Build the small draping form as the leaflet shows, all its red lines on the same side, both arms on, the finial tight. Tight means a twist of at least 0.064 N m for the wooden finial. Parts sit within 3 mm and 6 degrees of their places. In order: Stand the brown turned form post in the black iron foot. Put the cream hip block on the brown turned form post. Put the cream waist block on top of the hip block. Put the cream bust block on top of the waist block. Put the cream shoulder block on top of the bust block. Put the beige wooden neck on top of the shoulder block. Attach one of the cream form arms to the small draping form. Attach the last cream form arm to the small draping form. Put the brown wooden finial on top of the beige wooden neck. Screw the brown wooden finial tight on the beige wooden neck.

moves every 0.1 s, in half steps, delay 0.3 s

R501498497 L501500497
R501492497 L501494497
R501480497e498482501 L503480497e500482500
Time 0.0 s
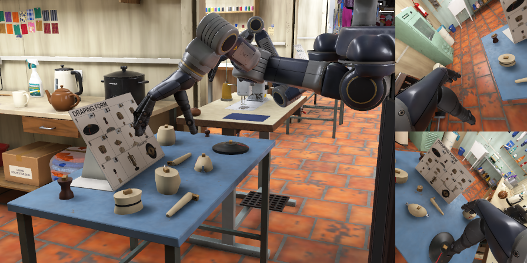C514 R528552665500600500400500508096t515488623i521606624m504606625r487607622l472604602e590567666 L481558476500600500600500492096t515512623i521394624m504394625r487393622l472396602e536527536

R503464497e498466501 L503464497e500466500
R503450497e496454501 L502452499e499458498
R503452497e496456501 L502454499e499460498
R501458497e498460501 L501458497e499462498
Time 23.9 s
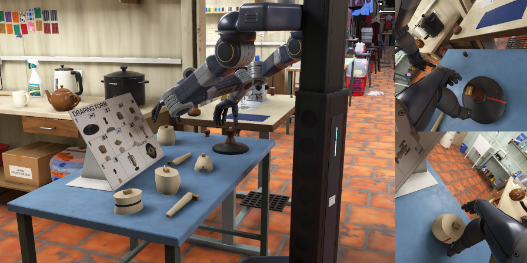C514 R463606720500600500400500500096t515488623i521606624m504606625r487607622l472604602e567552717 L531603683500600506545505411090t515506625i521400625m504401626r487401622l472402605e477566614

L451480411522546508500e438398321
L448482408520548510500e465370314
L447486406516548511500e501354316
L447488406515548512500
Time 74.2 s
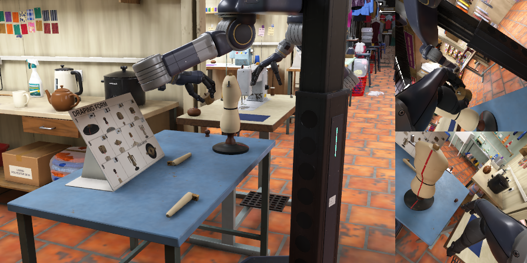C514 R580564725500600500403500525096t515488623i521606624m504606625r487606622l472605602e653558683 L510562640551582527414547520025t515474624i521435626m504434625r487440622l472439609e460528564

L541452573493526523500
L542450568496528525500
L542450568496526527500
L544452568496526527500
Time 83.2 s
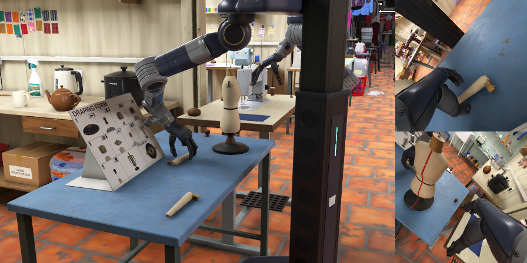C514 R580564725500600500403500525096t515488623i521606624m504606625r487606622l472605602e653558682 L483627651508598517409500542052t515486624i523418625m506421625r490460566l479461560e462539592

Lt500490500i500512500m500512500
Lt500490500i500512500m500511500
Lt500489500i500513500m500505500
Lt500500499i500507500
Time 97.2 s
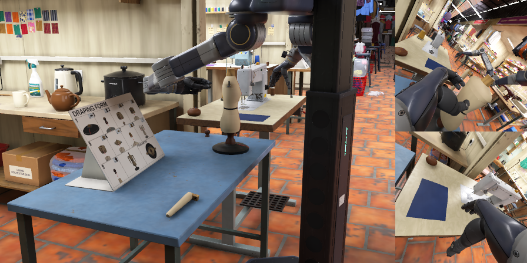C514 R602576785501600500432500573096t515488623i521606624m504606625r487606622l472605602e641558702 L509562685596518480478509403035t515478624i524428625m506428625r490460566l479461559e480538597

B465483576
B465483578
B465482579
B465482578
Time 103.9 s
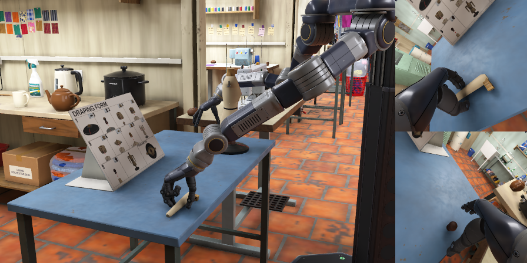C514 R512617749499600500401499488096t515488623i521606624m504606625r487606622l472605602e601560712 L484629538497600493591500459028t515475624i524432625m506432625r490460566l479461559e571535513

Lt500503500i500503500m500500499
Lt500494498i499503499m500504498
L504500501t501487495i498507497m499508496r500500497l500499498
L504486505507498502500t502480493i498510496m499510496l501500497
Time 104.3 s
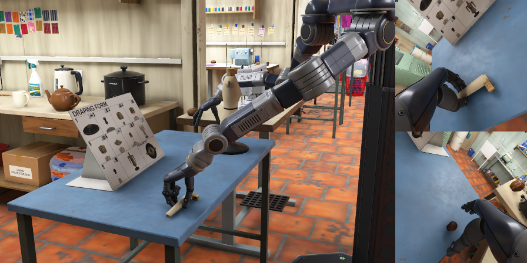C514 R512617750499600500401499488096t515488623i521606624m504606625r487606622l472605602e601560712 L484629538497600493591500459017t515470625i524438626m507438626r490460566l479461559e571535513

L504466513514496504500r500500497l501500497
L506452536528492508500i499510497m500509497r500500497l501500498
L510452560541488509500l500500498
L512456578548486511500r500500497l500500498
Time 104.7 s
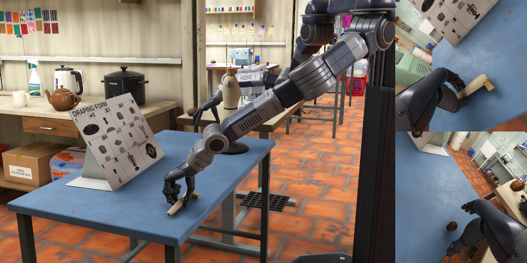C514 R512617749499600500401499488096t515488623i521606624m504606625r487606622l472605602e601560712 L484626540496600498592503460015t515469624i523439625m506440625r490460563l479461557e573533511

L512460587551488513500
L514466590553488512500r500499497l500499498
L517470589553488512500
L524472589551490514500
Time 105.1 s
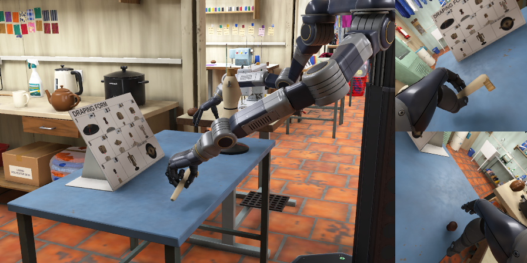C514 R512617749499600500401499488096t515488623i521606624m504606625r487606622l472605602e601560712 L486616557487594530594522473015t515469624i524440625m507440625r490460560l479461554e581540506

L528472590551490514500r500499498l500499498
L532474590553490514500
L535476592553492514500
L537478591553492514500r499499499l500499499
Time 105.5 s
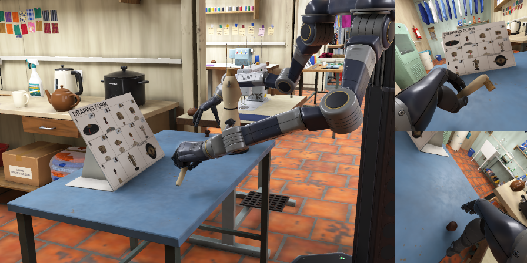C514 R512617749499600500401499488096t515488623i521606624m504606625r487606622l472605602e601560712 L490609578475574562592538493015t515469624i524440625m507440625r490459557l479460552e595561515

L541480590553490512500
L542482587552490510500
L541480590552488510500
L541474590554486509500
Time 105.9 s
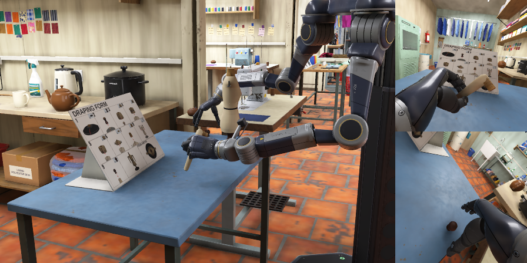C514 R512617750499600500401499488096t515488623i521606624m504606625r487606622l472605602e601560712 L496603599464542583588545516014t515469624i524440625m507440625r490458556l478458551e610578538

L544470587553484506500
L542466581549480502500
L541466579546476497500
L543464576540474493500
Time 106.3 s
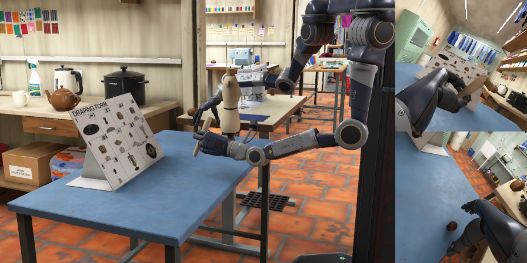C514 R512617750499600500401499488096t515488623i521606624m504606625r487606622l472605602e601560712 L505596619454505589583538541014t515469624i524440625m507440625r490458556l478458551e615581553

L544460576536470488500
L546452575530466482500
L553442577521462474500
L556436578511458469500
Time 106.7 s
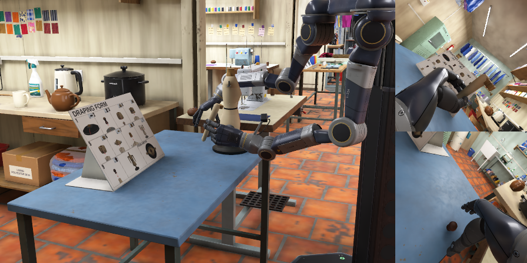C514 R512617750499600500401499488096t515488623i521606624m504606625r487606622l472605602e601560712 L513587635437482575573518566014t515469624i524440625m507440625r490458556l478458551e613581561

L556432578501458466500
L552436580492462465500
L550444578487466467500
L539460567485472475500
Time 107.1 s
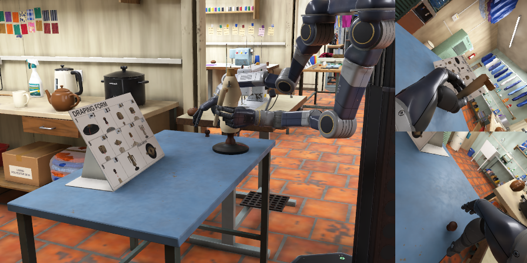C514 R512617750499600500401499488096t515488623i521606624m504606625r487606622l472605602e601560712 L524575651414493551551498586014t515469624i524440625m507440625r490458556l478458551e610577579

L528476552488480483500
L514488529492490490500
L506494511
L502498499
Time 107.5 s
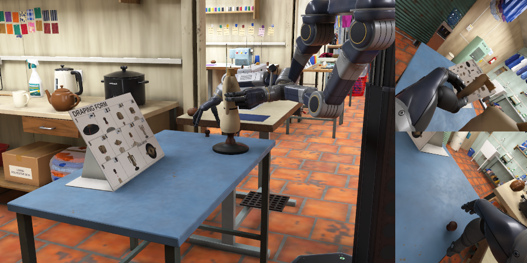C514 R512617750499600500401499488096t515488623i521606624m504606625r487606622l472605602e601560712 L532568665406515531531499595014t515469624i524440625m507440625r490458556l478458551e608564602

hold
hold
hold
hold
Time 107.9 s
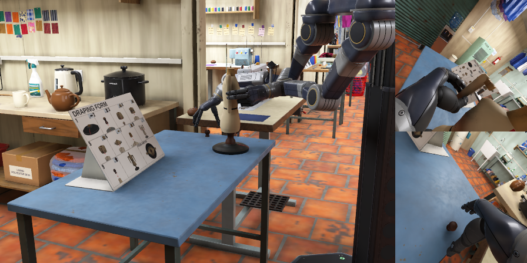C514 R512617749499600500401499488096t515488623i521606624m504606625r487606622l472605602e601560712 L532568666406517530530500595014t515469624i524440625m507440625r490458556l478458551e608562604

L501496496
Lm499510496r500499500
hold
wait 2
L501504497502500506500
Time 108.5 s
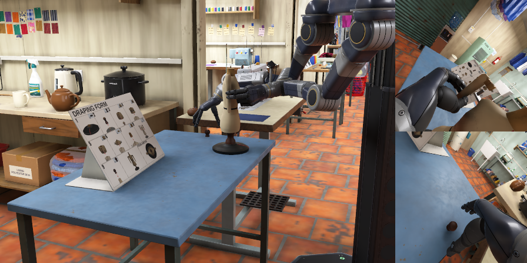C514 R512617750499600500401499488096t515488623i521606624m504606625r487606622l472605602e601560712 L532568666406517530530500595014t515469624i524440625m507440625r490457556l478458550e608563604

L503508497503500509500
L503508497
L503506497
L501508497
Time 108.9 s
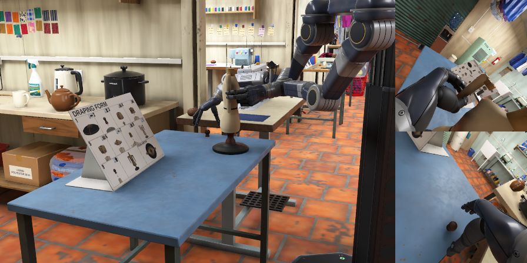C514 R512617750499600500401499488096t515488623i521606624m504606625r487606622l472605602e601560712 L532568666406515530530500595014t515469624i524440625m506440625r490457556l478458550e608563604

L501510497
L503508497
L503508497
L503512497
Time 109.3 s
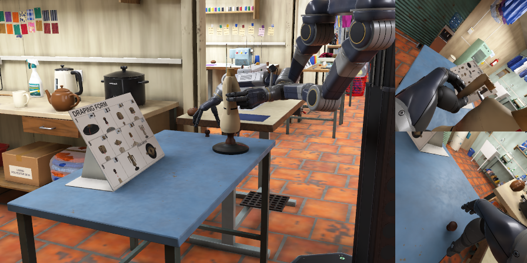C514 R512617750499600500401499488096t515488623i521606624m504606625r487606622l472605602e601560712 L532570666405513530530500595014t515469624i524440625m506440625r490457556l478458550e608563604

L501512497
L501496497t498482494m499507496
hold
hold
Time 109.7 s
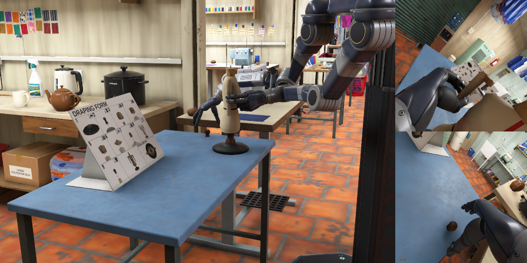C514 R512617750499600500401499488096t515488623i521606624m504606625r487606622l472605602e601560712 L532572666405513530530500595014t519469624i524439625m506442625r490457556l478458550e609563604

hold
hold
Lt497483494
L502496499
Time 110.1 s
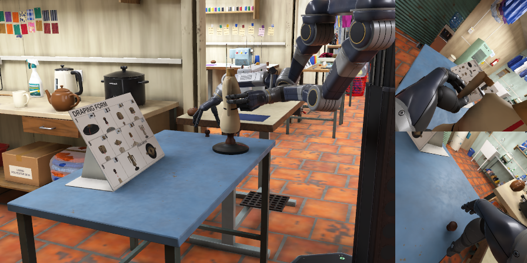C514 R512617750499600500401499488096t515488623i521606624m504606625r487606622l472605602e601560712 L532572666405513530530500595014t517469624i524439626m506441625r490457556l478458550e609563604

L502492499
L503490497
L503490497
L501490497
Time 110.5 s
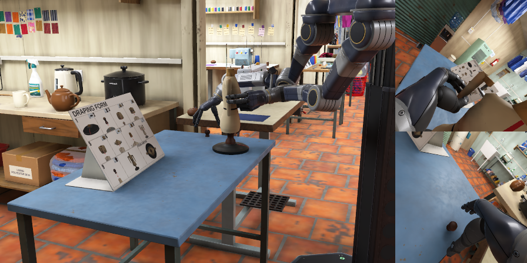C514 R512617750499600500401499488096t515488623i521606624m504606625r487606622l472605602e601560712 L532571666405513530530500595014t516469624i524439625m506441625r490457556l478458550e608563604

hold
hold
hold
L502496499504498499500t502483495m500510496
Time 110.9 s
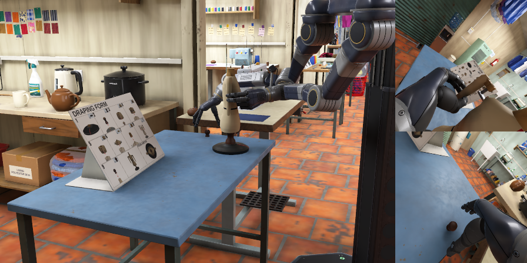C514 R512617750499600500401499488096t515488623i521606624m504606625r487606622l472605602e601560712 L532570666405513530530500595014t513469623i524440625m506440625r490457556l478458550e608563604

L503496501509496497500
hold
L501500497
L501500497
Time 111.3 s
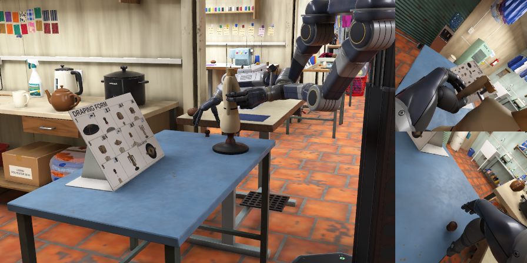C514 R512617750499600500401499488096t515488623i521606624m504606625r487606622l472605602e601560712 L532569666405513529529498596014t513469623i524441625m506440625r490457556l478458550e609562605

Lt503482494
hold
hold
L501498497
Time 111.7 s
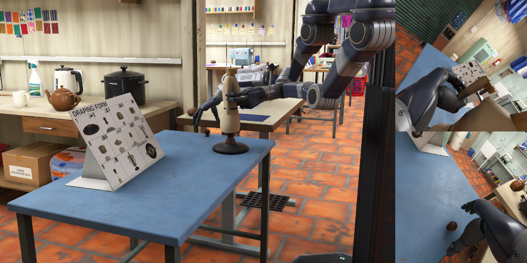C514 R512617750499600500401499488096t515488623i521606624m504606625r487606622l472605602e601560712 L532570666405513529528496596014t513469624i524441625m506440625r490457556l478458550e609562605

L501498496
L503500495
L503502495
L503502497
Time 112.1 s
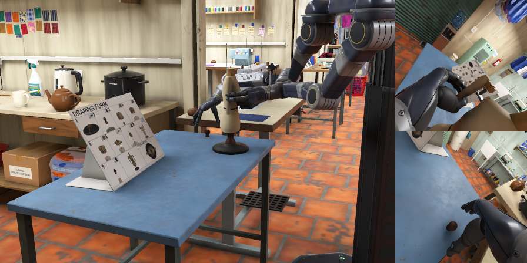C514 R512617750499600500401499488096t515488623i521606624m504606625r487606622l472605602e601560712 L532569666405513529528496596014t514469624i524441625m506440625r490457556l478458550e608562605

L501502497
L502504499
L502506499503500501500
L502508499504500501500
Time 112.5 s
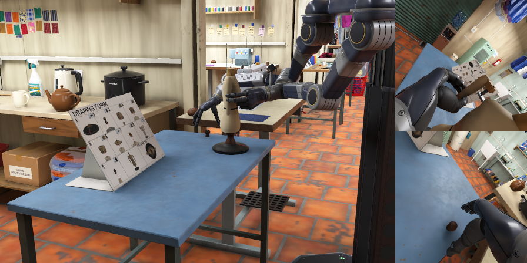C514 R512617750499600500401499488096t515488623i521606624m504606625r487606622l472605602e601560712 L532570666405513529528496596014t514469624i524441625m506440625r490457556l478458550e609562605

L501510497504500499500
L504510499
L504510499502500499500t503481494
L502510499
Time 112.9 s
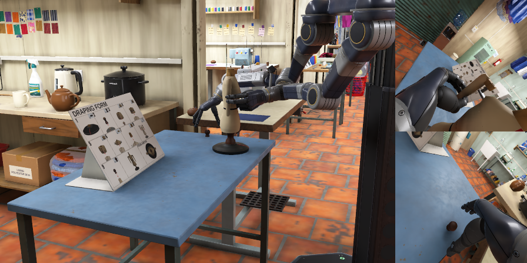C514 R512617750499600500401499488096t515488623i521606624m504606625r487606622l472605602e601560712 L532572666405513529528493596014t514470624i524441625m506440625r490457556l478458550e609562605

L501508497502500499500
hold
hold
hold
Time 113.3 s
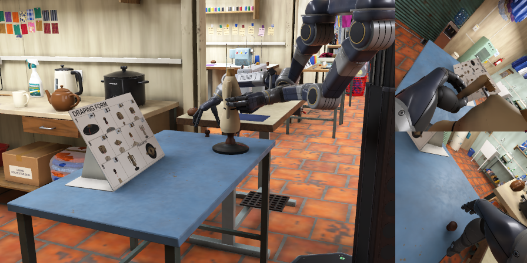C514 R512617750499600500401499488096t515488623i521606624m504606625r487606622l472605602e601560712 L532575666405513529528492596014t515470624i524441625m506441625r490457556l478458550e609561605

L503498497500502500500
L503500497498502501500
L503500497496502501500
L503500497496502501500
L503502497498502501500
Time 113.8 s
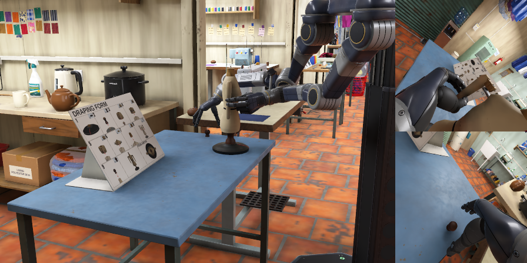C514 R512617750499600500401499488096t515488623i521606624m504606625r487606622l472605602e601560712 L532575666405513530529493595014t515470624i524441625m506441625r490457556l478458550e609562605

hold
hold
L502498499
hold
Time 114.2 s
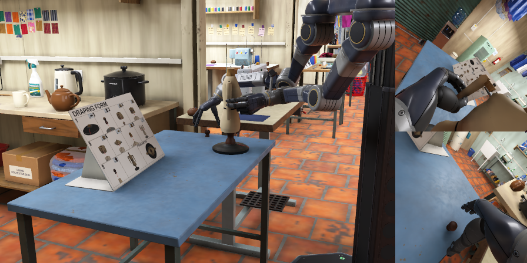C514 R512617750499600500401499488096t515488623i521606624m504606625r487606622l472605602e601560712 L532575666406513531530495595014t515470624i524441625m506441625r490457556l478458550e609563604

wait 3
Ri501500500m501500500r500492501l500498501
Ri502500500r501463496l501480507
Ri502500500m502500500r502438471l505448499
Rr502447451l507438471
Rr502473454l506459452
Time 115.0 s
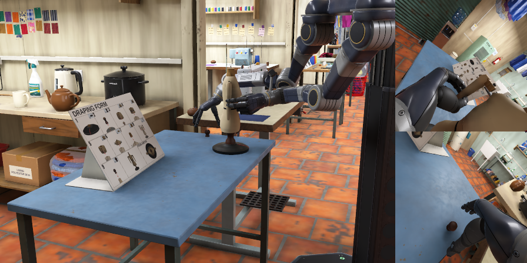C514 R512617750499600500401499488096t515488623i522606624m504606625r487601622l472603603e601560712 L532575666406513531530495595014t515470624i524441625m506441625r490457556l478458550e609563604

Rl501487463
Rl500501483
Rr500500498
R501502497t500512501i501492500m500492500r500501496l501500497 Lt502490497i499504498m500504498
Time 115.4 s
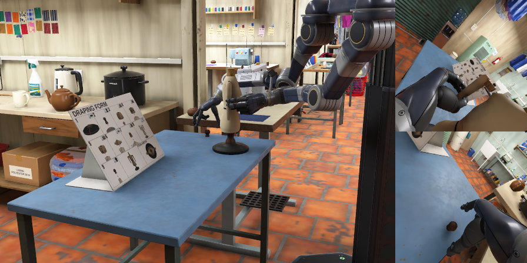C514 R512617750499600500401499488096t515488623i523604625m506606625r490540573l479538569e601560712 L532575666406513531530495595014t515470624i524441625m506441625r490457556l478458550e609563604

R501508496t500511501i501488500m500488500 Lt499500500i500501500m500501500
R499514496t500514501i500488500m500488500 Lt500502500i500499500m500499500
R499516496500498500500t500512500i500489500m500488500 Lt500502500i500497500m500497500
R499516496t500512500i500488500m500488500 Lt500503500i500496500m500496500
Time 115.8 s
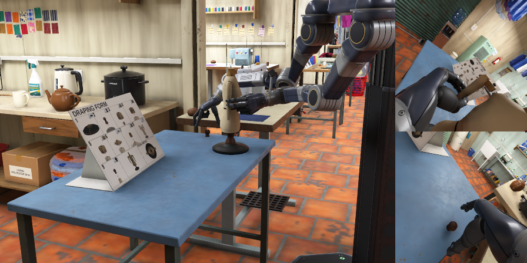C514 R512618749499600500401499488091t515494624i524599626m506602625r490540567l479539560e601560712 L532575666406513531530495595015t515470624i524440625m507440625r490457556l478458550e609563604

R501514497t500505500i500495500m500488500 Lt500507500i500491500m500490500r500501502l500501501
R501512497t500505500i500495500m500495500 L515498493i500491500m500491500r500503503l501502505
R503512497t500501500i500499500m501500500 L535498486501502502500t500504500m500493500r500502506l500501504
R503510497t500506500i500496500m500499500r500500499l500500499 L545494478501514508500t500504500i500494500m500494500r500501504l501502504
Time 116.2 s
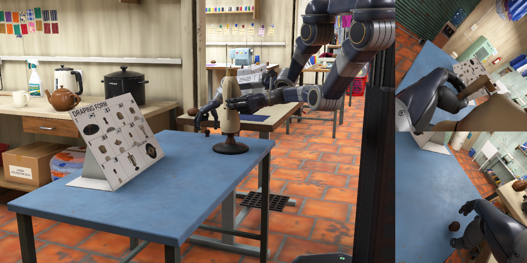C514 R511622749499600500401500487060t515509624i524583625m506586625r490540566l479539560e599560711 L532575666406513531530495595022t515473624i524437625m507437625r490457556l478458550e609563604

R503508497t500502500i500497500m500496500r501500500l500500499 L544488475500530519500t500511500i500487500m500488500l500501504
Rt500509500i500489500m500488500r500500501l500500501 L533480474500540525500t500512500i500487500m500488500r500500502l501501504
R501500497t500511500i500488500m500488500r500500501l500500501 L521468476499544528500i500491500r500500502
Rt500511500i500488500m500488500 L512458479495546529500r500500502
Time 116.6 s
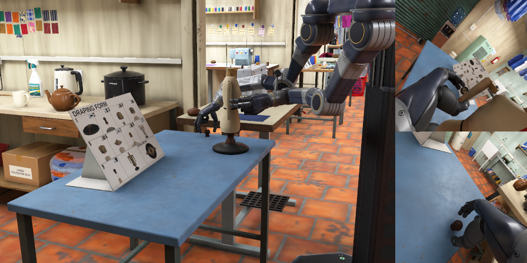C514 R511625749499600500401499487053t515513625i524580625m506582625r490540566l479539559e598561711 L539574664408509538538496592038t515480624i524427625m507426625r490460561l479461555e613572593

Rt500511500i500488500m500488500r500500499 L507454483491546528500r500500502l500500501
Rt500511500i500495500m500489500 L499452485489544529500r500500502
Rt500507500i500494500m500494500 L495452485484544529500r500500502
Rt501506498i499496499m500498498l500500499 L492452488482542527500
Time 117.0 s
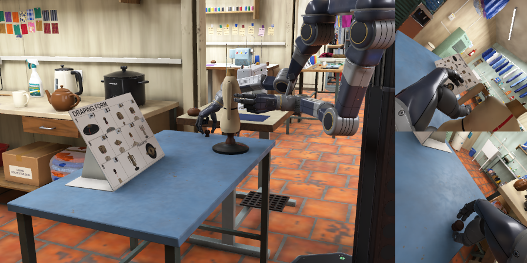C514 R511626749499600500401499487028t515524625i524567626m506568626r490540567l479539560e598561711 L544567660425494566566509575060t515491624i524416625m507416625r490460564l479461559e617580570

Rt501513495i499492497m500494496r500500497l501500497 L488452489479542526500
R502498499t502521493i498490496m500491495 L484452495475542525500
Rr500500497l501501497 L483452499472540522500
Rt502521494i498489497m499490497r500500497l501500497 L479456507469538515500
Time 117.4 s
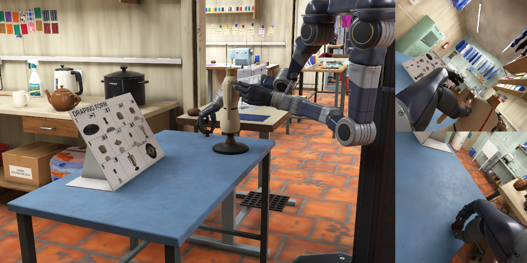C514 R511625749499600500401499487022t515527625i524563626m506563626r490540566l478539559e598561711 L543556659452491587582531548060t515491624i524416625m507416625r490460566l479461559e623582558

Rr500500497 L472458516465536508500
Rr500500497l500500498 L471464527464536499500
L474478536463532485500
Rm500491496r500501497l500500498 L473486539465524472500e434476573
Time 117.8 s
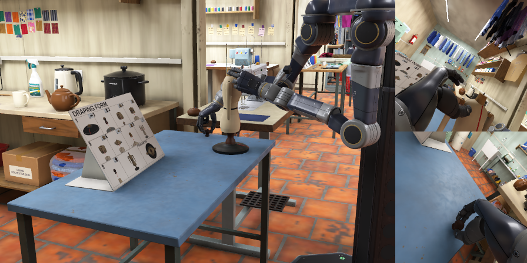C514 R511625749499600500401499487020t515528624i524563625m506563625r490540561l479539555e598560711 L540547660481507598586550513060t515491624i524416625m507416625r490460566l479461559e620582560

L475486538470518461500
Rl500501498 L479486537477512457500
L482486534481504456500
Rr499501499 L487488532483502463500
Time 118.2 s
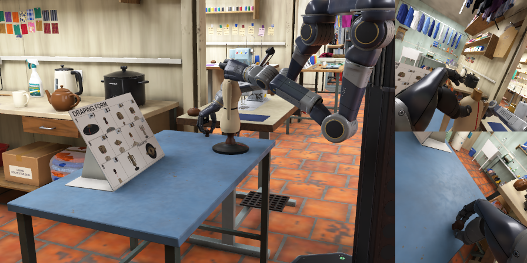C514 R511625749499600500401499487020t515528624i524562626m506562626r491540558l479540553e598560711 L535544668505533594591536482060t515491624i524416625m507416625r490460566l479461559e606577575

L496494525489500472500
Rr499501499l500501499 L501500516494500483500
hold
hold
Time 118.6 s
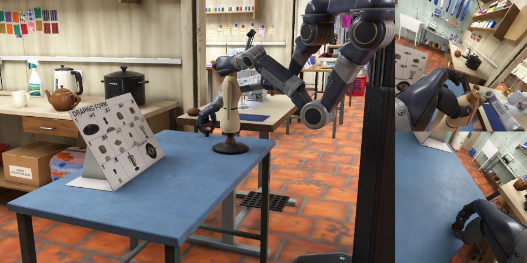C514 R511626749499600500401499487020t515528624i524562626m506562625r490541557l479541552e598560711 L531542676521542589597505475060t515491624i524416625m507416625r490460566l479461559e596569585

Rr500502499
hold
hold
R505470496499494504500t502522493i498488496m500490496 L504504513
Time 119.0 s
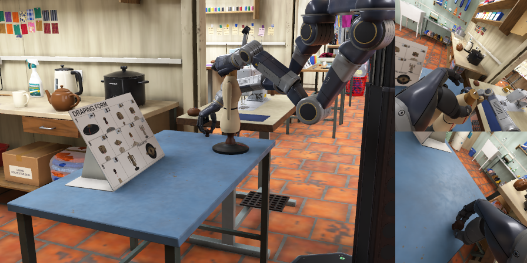C514 R511625749499600500401499487020t515528624i524562626m506562625r490543556l478542551e598560711 L532542677523542588597499475060t515491624i524416625m507416625r490460566l479461559e595569586

R508440491499486511500t503523493 L508510529
R512416485498474520500t503523492m500490495 L509512533
R516402478498466524500 L510512528
R517394475498462526500e523494513 L509512527
R516392473498460526500e516488518 L508512525500498500500t500495500i500504500m500504500
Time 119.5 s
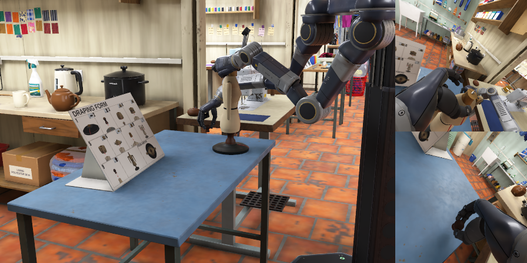C514 R512615747491600499403491476020t515528624i524562626m506562625r490543556l478542551e602561711 L532544683523542588597499475060t515491624i524416625m507416625r490460566l479461559e595568588

R516392471501458527500e508484518 L508508516t500487500i500512500m500512500
R518394471501458527500e504482520 L506504506i500512500m500512500
R523396467502458525500e503480520 Lt500489500i500512500m500512500
R528398463504458524500 Lt500491500i500512500m500512500
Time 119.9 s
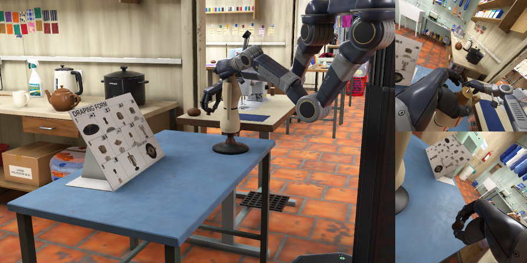C514 R515592742473596494418474450019t515528624i524562626m506563625r490543556l478542551e607560713 L534547688522542588597499476051t515486624i524420625m507420625r490460566l479461559e596568589

R528400459506458523500 Lt500491500i500510500m500507500
R528404452509458520500 Lt500503500i500506500m500500499
R530410446512458517500 Lt501495499i499502499m499504498
R535414440513456515500e498476520 Lt502486496i498505498m499508497r500500498l500499498
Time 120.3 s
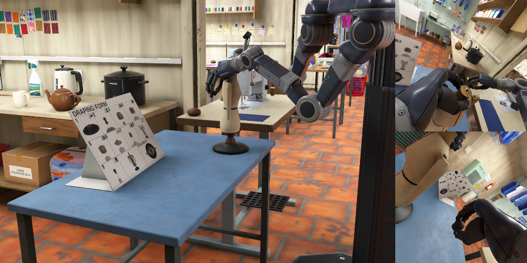C514 R519570734458590487443463427019t515528624i524562626m506563625r490543556l478542551e608557717 L534547688522542588597500476029t514477625i524434626m507432626r490460566l479461559e596568589

R536418431520456508500 Lt502476493i498508497m499511496r500500497l501500497
R537420422523460501500e497460528 Lt502476493i499510497m500511496l501500497
R535426415525466487500e504436543 Li499511497m500512496r500500497l501500497
R536434412525472475500e506408555 Lr500500497
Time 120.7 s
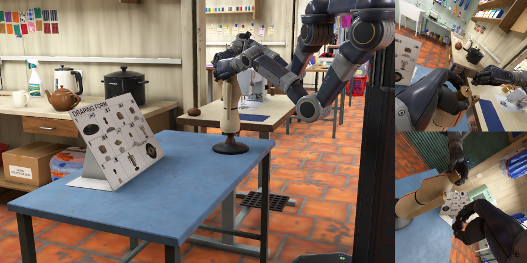C514 R526551721454587484473469409019t515528624i524562626m506563625r490543556l478542551e607552720 L534547688522542588597499476027t515476624i523435625m506433625r490460564l479461558e596568589

R533438411522480465500e497386554 Ll500500498
R528438413518486460500e484370546 L502498499r500500497l500500498
R513448420513492462500e465380529
R500464430508496468500i497487496e455404511 Lr500499497l500499498
